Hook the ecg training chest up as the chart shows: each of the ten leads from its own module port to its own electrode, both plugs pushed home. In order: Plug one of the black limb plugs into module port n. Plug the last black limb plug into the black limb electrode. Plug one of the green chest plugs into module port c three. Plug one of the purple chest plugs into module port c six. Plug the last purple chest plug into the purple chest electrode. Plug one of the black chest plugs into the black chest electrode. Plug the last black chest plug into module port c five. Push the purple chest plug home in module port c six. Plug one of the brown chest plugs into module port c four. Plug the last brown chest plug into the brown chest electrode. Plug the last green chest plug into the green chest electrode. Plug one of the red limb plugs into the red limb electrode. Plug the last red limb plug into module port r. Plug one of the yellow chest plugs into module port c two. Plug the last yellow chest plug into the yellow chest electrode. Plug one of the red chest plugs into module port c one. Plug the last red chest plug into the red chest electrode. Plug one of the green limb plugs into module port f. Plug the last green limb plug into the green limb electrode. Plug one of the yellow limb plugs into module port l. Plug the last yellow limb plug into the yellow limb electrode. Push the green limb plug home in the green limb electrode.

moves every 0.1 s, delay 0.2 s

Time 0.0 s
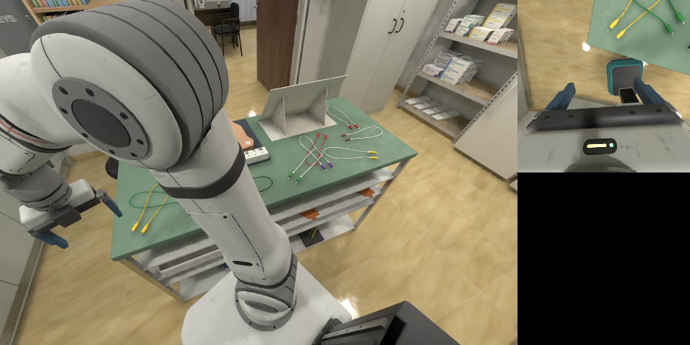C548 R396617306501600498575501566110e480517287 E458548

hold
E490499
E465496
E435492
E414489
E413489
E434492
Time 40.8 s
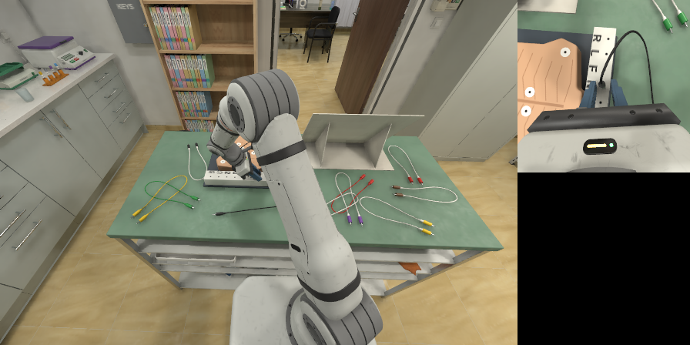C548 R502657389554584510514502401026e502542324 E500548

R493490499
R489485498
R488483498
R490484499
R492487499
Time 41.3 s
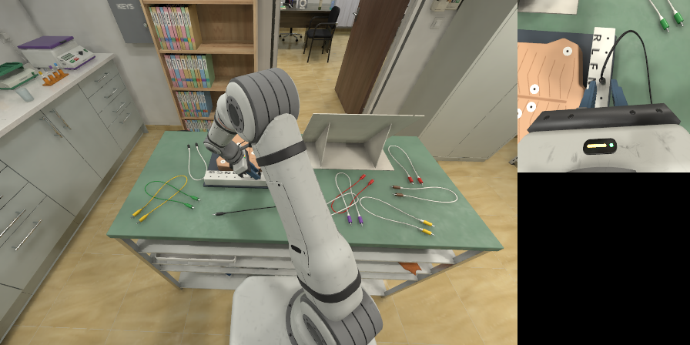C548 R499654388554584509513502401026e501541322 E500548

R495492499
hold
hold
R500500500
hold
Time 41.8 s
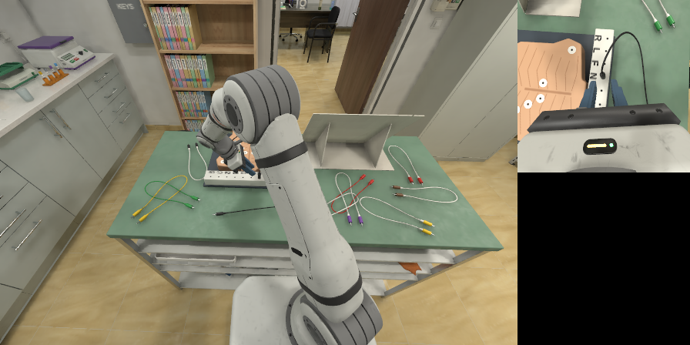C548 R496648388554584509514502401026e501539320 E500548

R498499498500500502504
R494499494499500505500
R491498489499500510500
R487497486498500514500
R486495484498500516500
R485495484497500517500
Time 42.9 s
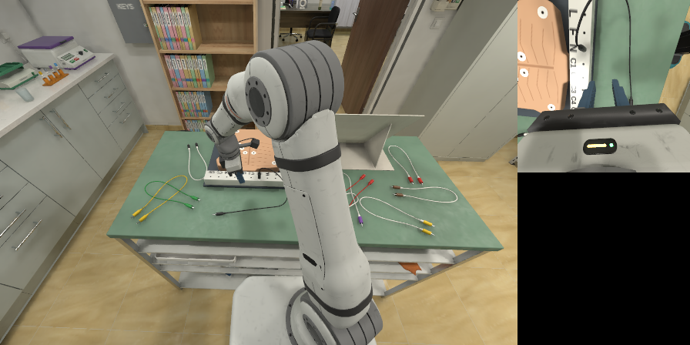C548 R484645375515599504513502401030e510529309 E500548

R484495482498500518500
R485497483497500518500
R487500486497500517500
R488504488497500517500
R489506489497500518500
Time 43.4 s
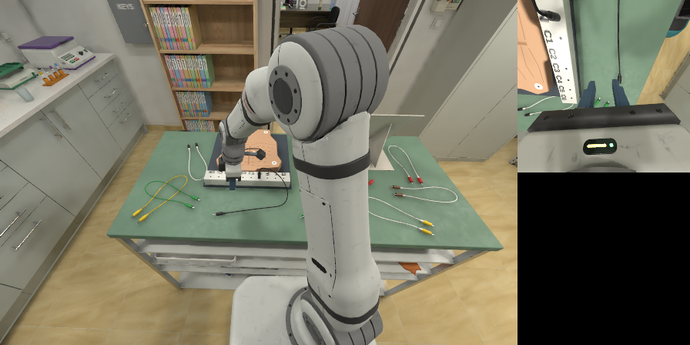C548 R476644367486599500512502401030e517524302 E500548

R490508490497500518500
R490509490497500517500
R489510491498500517500
R490510491498501518500
R490510491497501518500
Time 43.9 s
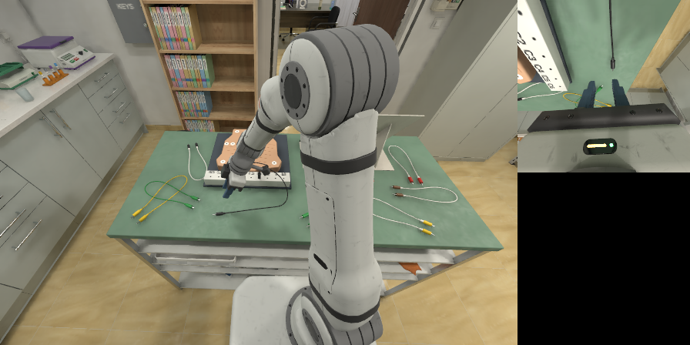C548 R469648360453588495511500401030e520524304 E500548

R490510491497500518500
R490510490498500517500
R491510490498500517500
R492514492498500516500
R494523495498500513500
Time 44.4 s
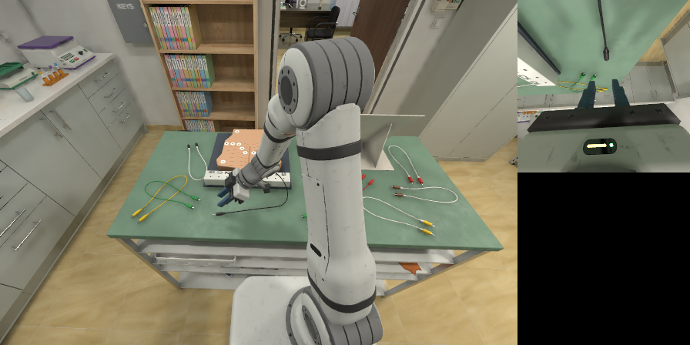C548 R464653356429570492510499401030e520529314 E500548

R496527497499500508500
R498523498
R499514498
R500506499
hold
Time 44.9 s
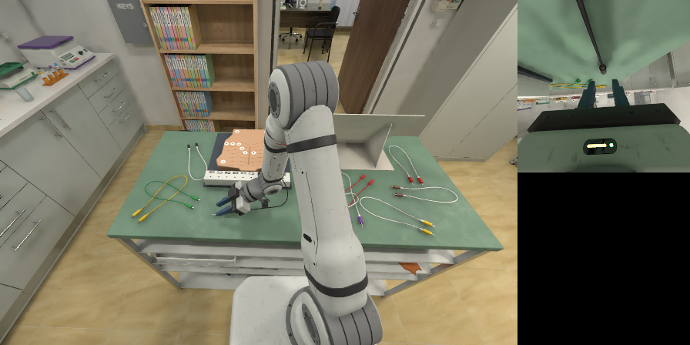C548 R461665353417555491511499401030e518541329 E500548

hold
hold
R500505499
R501510499
R501513500
R501511501
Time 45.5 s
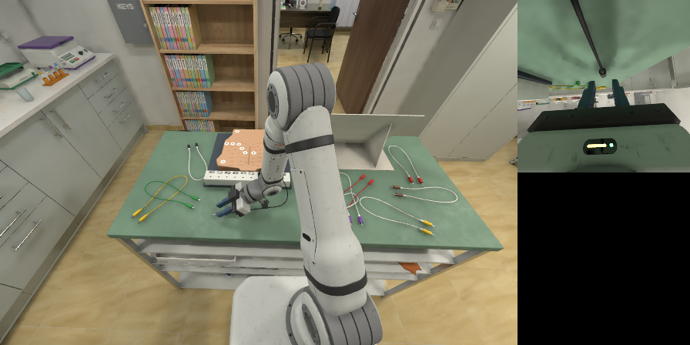C548 R461666353417555491511499401030e517542331 E500548

R501507501
hold
R501501500500500500500
hold
R500501500500500500470
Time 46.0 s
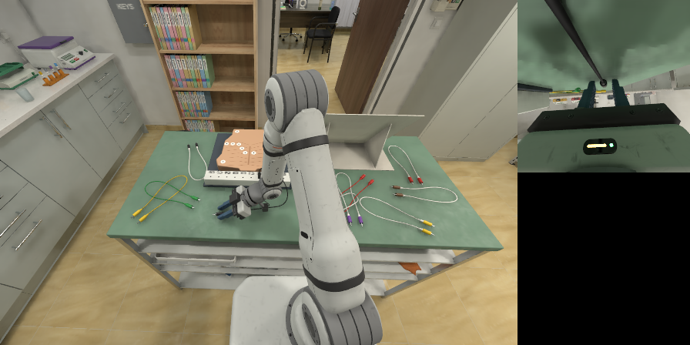C548 R462671353417555491511499401030e517546335 E500548

hold
hold
hold
hold
hold
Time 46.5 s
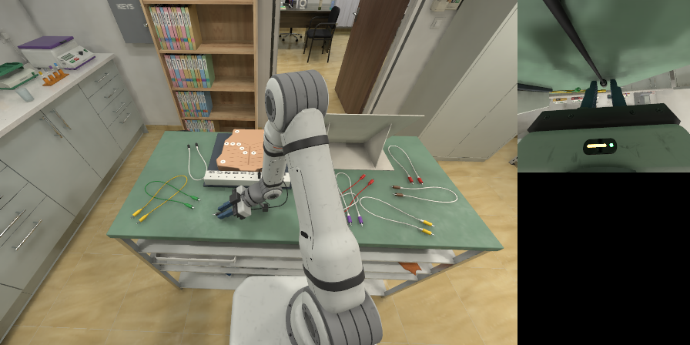C548 R462671353417555490511499401023e517546335 E500548

R500501500
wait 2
R501491501501499496500
R502481502502499491500
R506472502504498487500
R511469503504497484500
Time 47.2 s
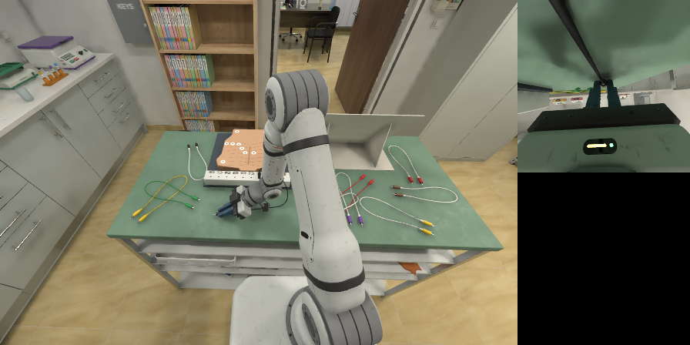C548 R462670353418556490511499401011e517544333 E500548

R516470506504497483500
R520473507505497483500
R523476506505497483500
R524478505505497482500
R523479505505498482500
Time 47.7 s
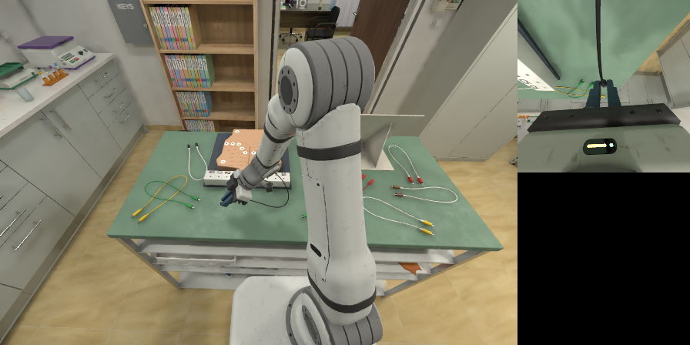C548 R469654356437578492516503401011e521528312 E500548

R523480505505498482500
R524480506505497482500
R524478506504497482500
R524479506504497482500
R525480507505497482500
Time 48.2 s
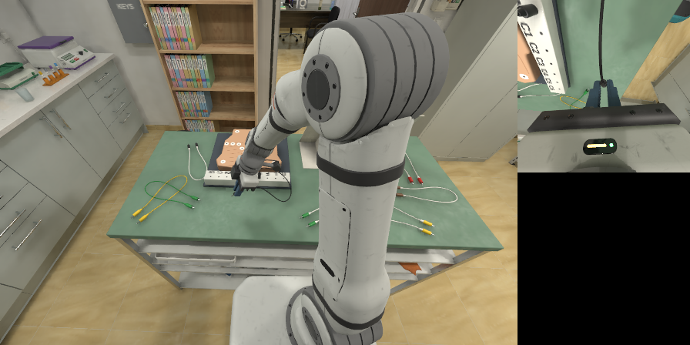C548 R482643359466594498522506403011e525520296 E500548

R524480510505497482500
R522481514505498481500
R521482520504498481500
R521483526504497482500
R522485532504497482500
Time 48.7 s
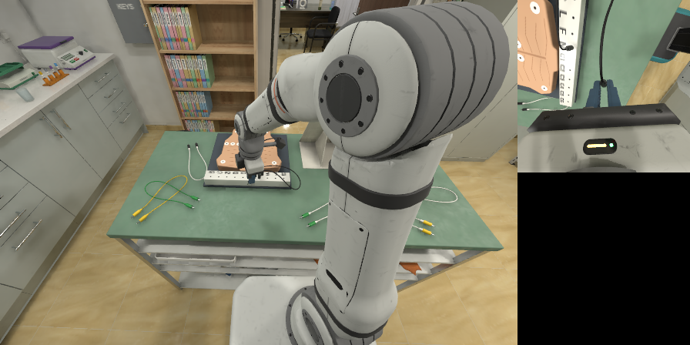C548 R494631364498600507529507405011e526518289 E500548

R523486536505498482500
R523486538505498482500
R523487539505497482500
R522491543505494483500
R518497548505491484500
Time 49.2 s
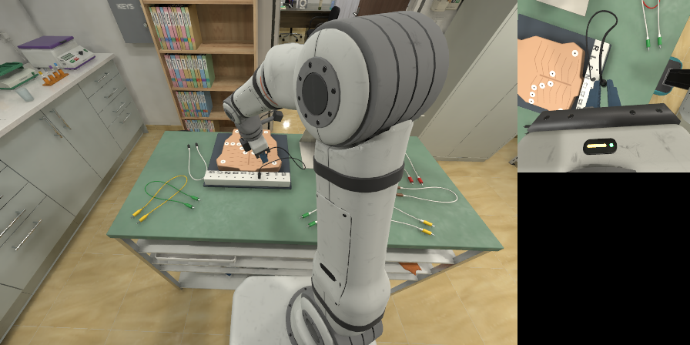C548 R506623381529595515535505406011e523520296 E500548

R511503549503488488500
R505507548502484493500
R502509546501482497500
R499510543501481499500
R498512541500481500500
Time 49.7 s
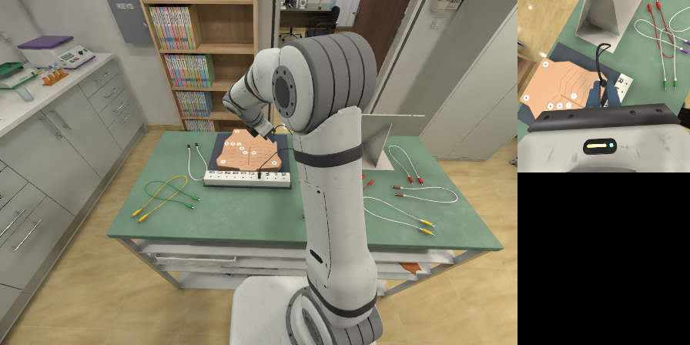C548 R514621406546584529552501415011e518527310 E500548

R497513540500481500500
R499514541500481500500
R499515542500481500500
R499515542500481500500
R497515542500481500500
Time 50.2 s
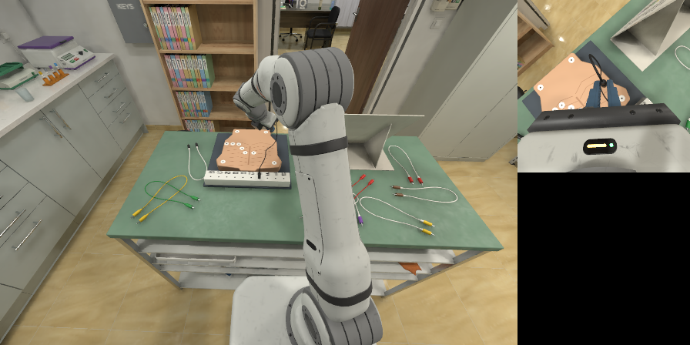C548 R512627428534583544578501437011e518534322 E500548

R496518543499483500500
R496522544499485500500
R495528543500488500500
R494531540501492501500
R495533533
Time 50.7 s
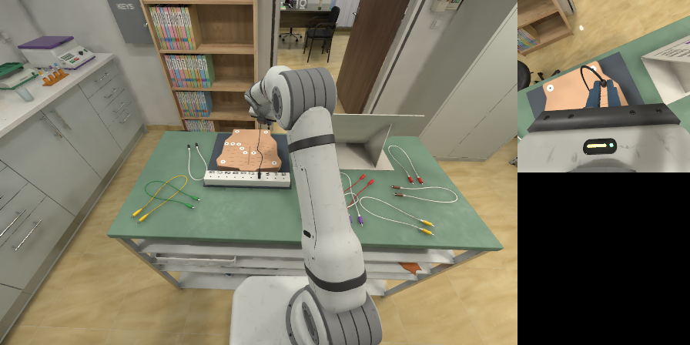C548 R510634449520584551592501462011e520547336 E500548

R497532526500499500500
R498527514
R500520504
R500510499
hold
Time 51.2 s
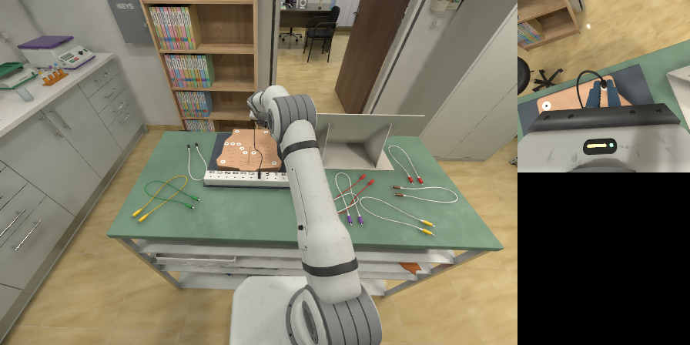C548 R507651466515584553596501471011e519565349 E500548

R500501499
hold
hold
hold
R500499500
R501499501
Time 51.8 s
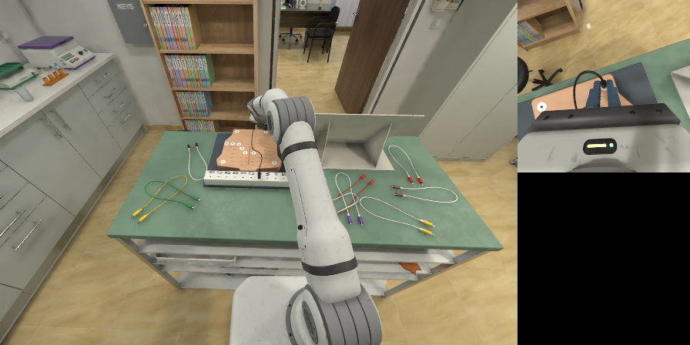C548 R507653466515584553596501471011e519566350 E500548

hold
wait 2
R501500500
hold
R501501500
R500502500
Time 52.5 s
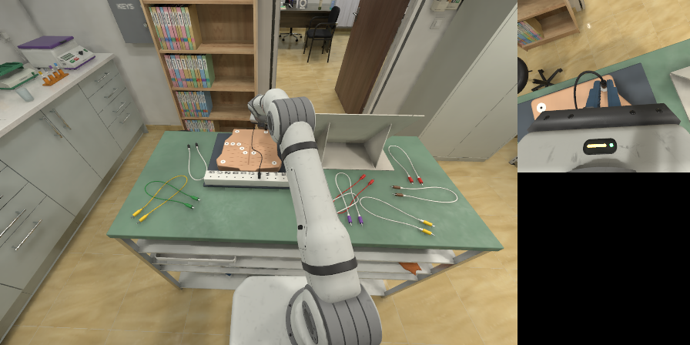C548 R508653467515584553596501471011e519566350 E500548

R500503500
R500504500
R501504500
hold
hold
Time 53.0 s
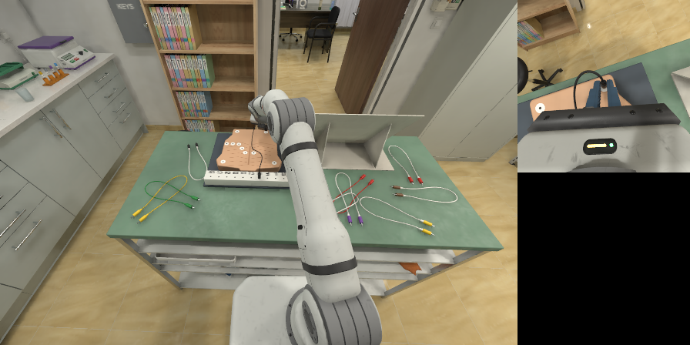C548 R508654467515584553596501471011e519567350 E500548

R500504499
R500506499
R500507499
R500507499
R500508499
R500510500
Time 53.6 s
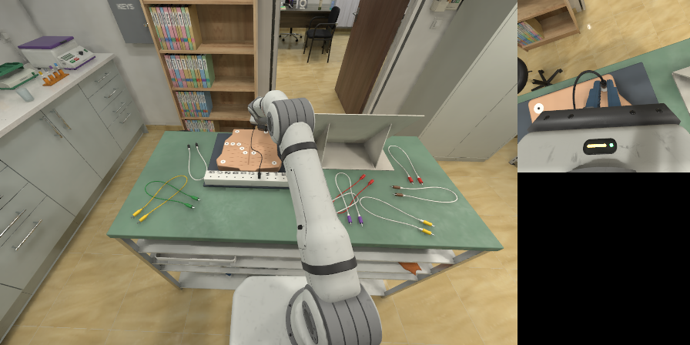C548 R508655467515583554596501471011e519567351 E500548

R500511500
R500511499
R500511500
R500511500
hold
